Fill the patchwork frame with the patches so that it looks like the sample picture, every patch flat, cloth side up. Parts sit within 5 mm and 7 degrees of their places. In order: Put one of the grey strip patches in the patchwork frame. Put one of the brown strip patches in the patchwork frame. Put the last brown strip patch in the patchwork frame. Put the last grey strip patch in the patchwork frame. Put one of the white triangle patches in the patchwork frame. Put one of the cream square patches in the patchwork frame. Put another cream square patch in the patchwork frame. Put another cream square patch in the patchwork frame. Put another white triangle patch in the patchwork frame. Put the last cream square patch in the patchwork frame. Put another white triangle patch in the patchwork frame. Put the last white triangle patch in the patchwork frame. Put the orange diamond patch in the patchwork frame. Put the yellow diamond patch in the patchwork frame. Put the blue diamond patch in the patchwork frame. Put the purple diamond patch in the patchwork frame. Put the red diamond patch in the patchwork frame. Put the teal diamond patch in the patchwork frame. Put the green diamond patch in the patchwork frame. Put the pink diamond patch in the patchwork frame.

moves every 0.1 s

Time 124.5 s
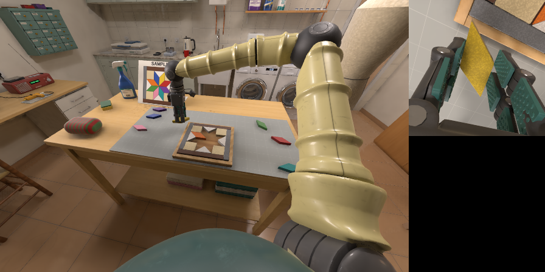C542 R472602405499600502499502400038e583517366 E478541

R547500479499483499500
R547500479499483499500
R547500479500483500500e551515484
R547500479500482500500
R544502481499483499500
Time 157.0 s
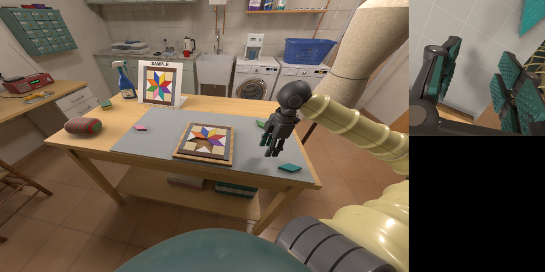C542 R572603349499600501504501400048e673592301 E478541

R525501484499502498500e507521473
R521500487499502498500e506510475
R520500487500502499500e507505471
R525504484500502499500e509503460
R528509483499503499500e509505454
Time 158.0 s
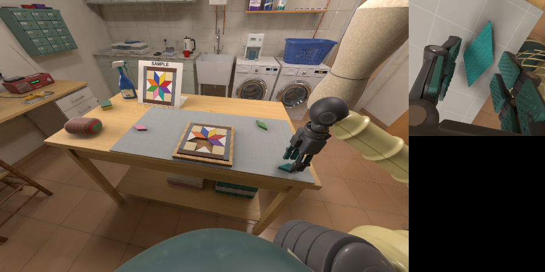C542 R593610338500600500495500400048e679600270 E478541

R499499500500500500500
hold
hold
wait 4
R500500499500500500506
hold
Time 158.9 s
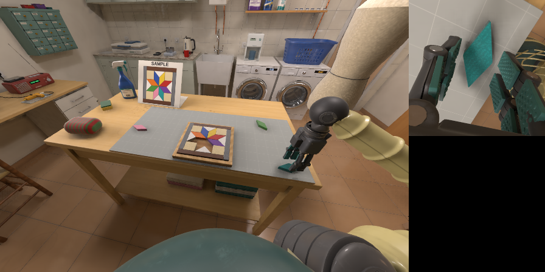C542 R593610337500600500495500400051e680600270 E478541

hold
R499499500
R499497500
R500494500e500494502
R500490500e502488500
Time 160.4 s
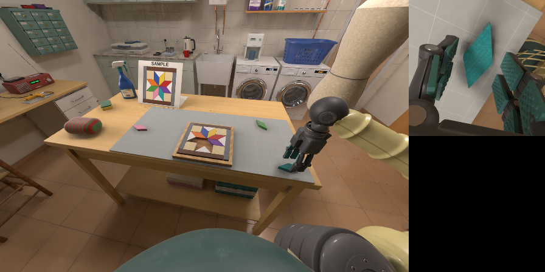C542 R593611338500600499495499400054e681592266 E478541

R499501500
hold
hold
R500500500501500500506
hold
R499499499500500500500
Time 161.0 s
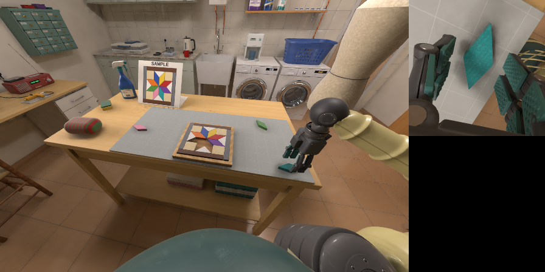C542 R593611338500600500495500400060e681592266 E478541

hold
R499499500
R500496500e500497501
R500492500e501491500
R499488499e501488501
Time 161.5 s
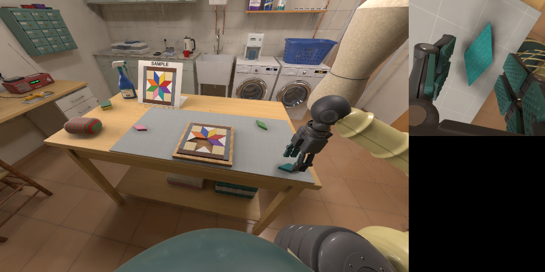C542 R593608338500600500495500400060e681591266 E478541

R499487499e501487501
R500492500e500490501
Re500496500
hold
hold
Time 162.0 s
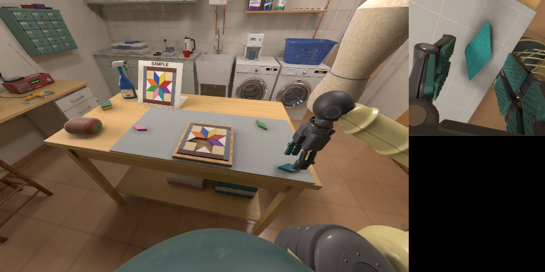C542 R593606338500600500495500400060e682587266 E478541

R499510499
R499519500
R500514500
R500505500
hold
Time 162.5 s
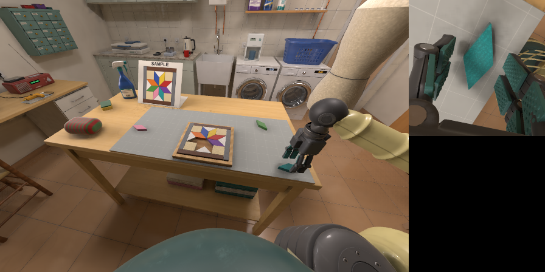C542 R593611338500600500495500400060e682587264 E478541

hold
R499499499500500500506
hold
hold
hold
R500499500
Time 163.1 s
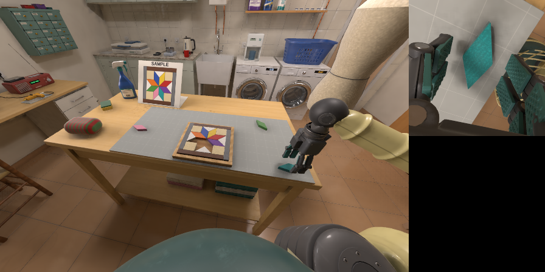C542 R593611338500600500495500400066e682587264 E478541

R500496500
R500492500
R499488500
R499487500
R499492500
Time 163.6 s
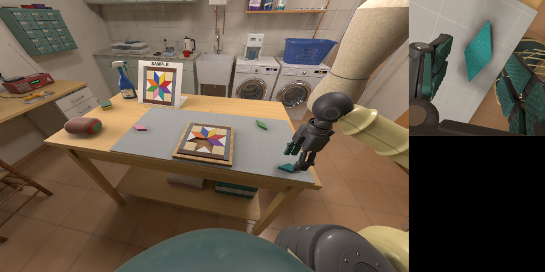C542 R593606338500600500495500400066e682587266 E478541

R500497500
hold
hold
R499510499
R499518499
R500514500
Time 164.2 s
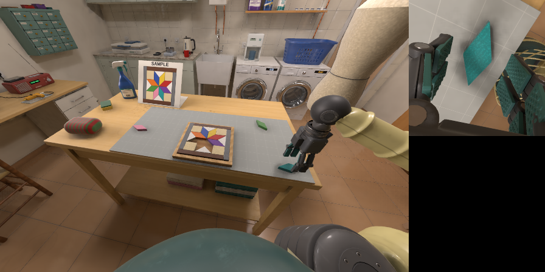C542 R593610338500600500495500400066e682587264 E478541

hold
hold
hold
hold
R500499499500500500506
hold
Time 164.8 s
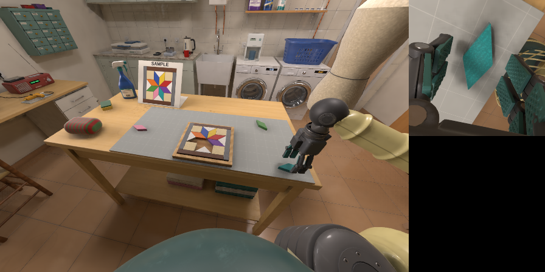C542 R593611338500600500495500400069e682587264 E478541

R499500500
hold
R499499500
R500495499
R500492499
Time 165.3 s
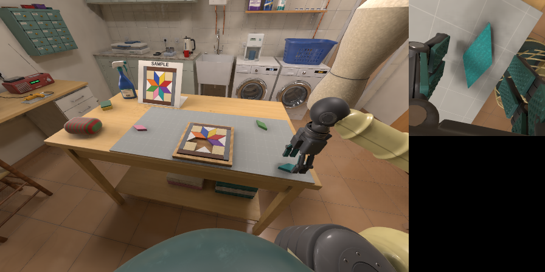C542 R593610337500600500495500400072e682587264 E478541

R499489500
R499487501
R500491500
hold
hold
hold
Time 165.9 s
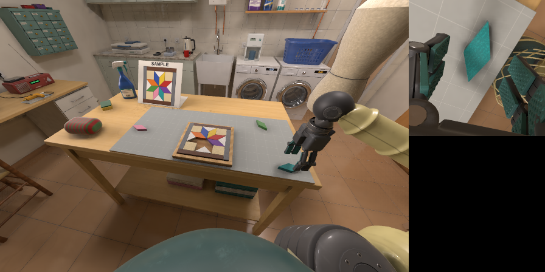C542 R593606337500600500495500400072e682587266 E478541

R498510500
R498518500
R500514500
R500504500
hold
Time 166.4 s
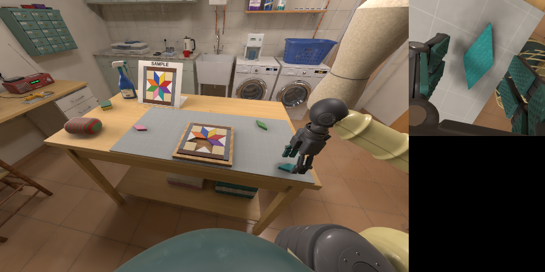C542 R593611338500600500495500400072e682587264 E478541

hold
hold
R499500500500500499506
hold
hold
hold
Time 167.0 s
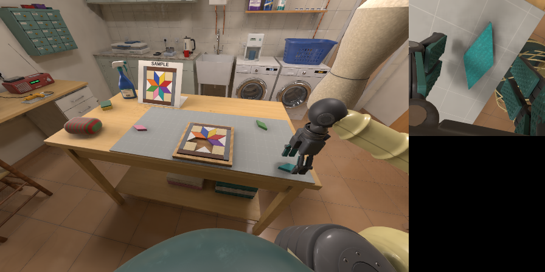C542 R593611338501600500495500400078e682587264 E478541

R500497500
R500494500
R500490500
R499487499
R499488500
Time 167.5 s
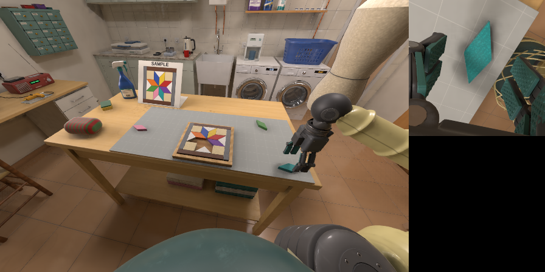C542 R593607338501600500495500400078e682587266 E478541

hold
hold
hold
R499510499500500501500
R499518499
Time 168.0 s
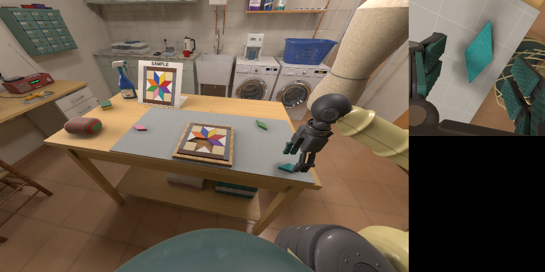C542 R593609338500600500495500400078e682587266 E478541

R500513499
R500504499
hold
hold
hold
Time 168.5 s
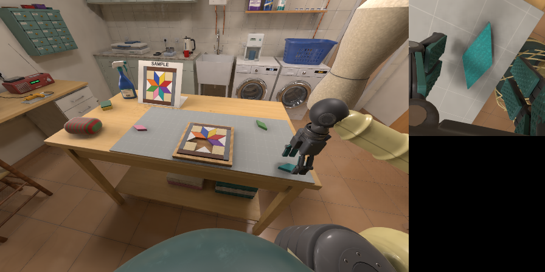C542 R593611337500600500495500400078e682588264 E478541

R499500500500500500506
hold
hold
hold
R500499500
R500495500
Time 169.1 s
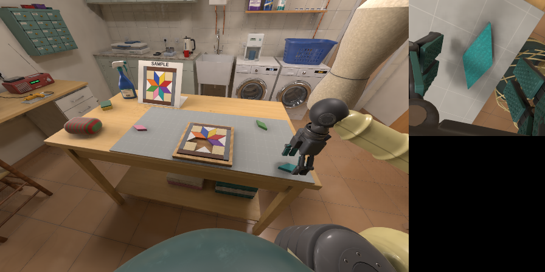C542 R593611338500600500495500400084e682588264 E478541

R499491500
R499488500
R499487500
R500492500
hold
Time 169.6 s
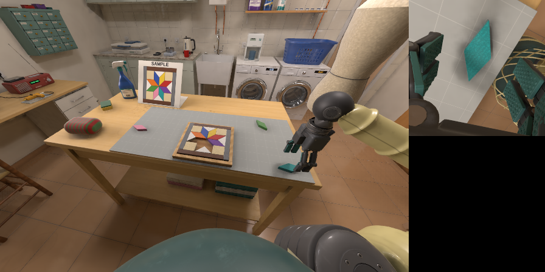C542 R593606338500600500495500400084e682587266 E478541

hold
hold
R499499500
R498499502 B498500500
R497499505 B495500500
R497499506 B493500500
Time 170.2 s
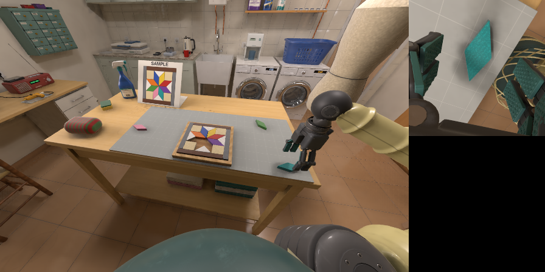C542 R592606339500600500495500400084e681587268 E478541

R496500508 B491500501
R495500510 B489500501
R494500512 B487500501
R495499512 B486500500
R494499513 B485500500
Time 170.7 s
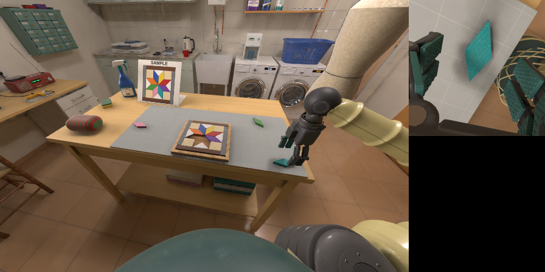C542 R590606345500600499495499400084e680585275 E478541

R494500514 B485500501
R493500514 B485500501
R493500514 B485500500
R495499512 B486500500
R496499510 B487500500
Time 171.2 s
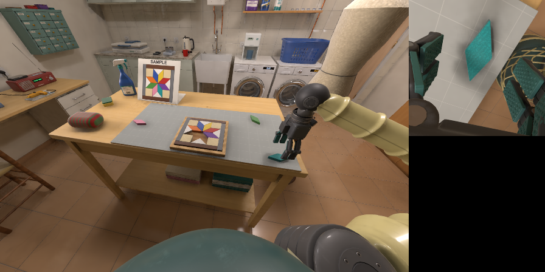C542 R587606353500600500495500400084e679583284 E478541

R495500509 B489500500
R496500508 B491500500
R497500506 B493500500
R498500504 B496500500
hold
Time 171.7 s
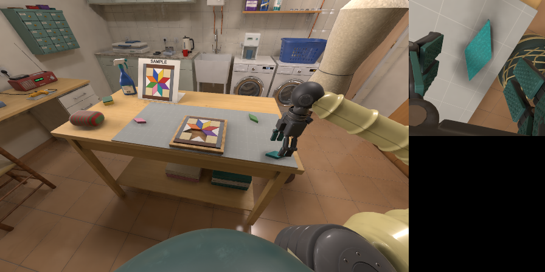C542 R585606356500600500495500400084e678582287 E478541

hold
hold
hold
hold
Re502495497
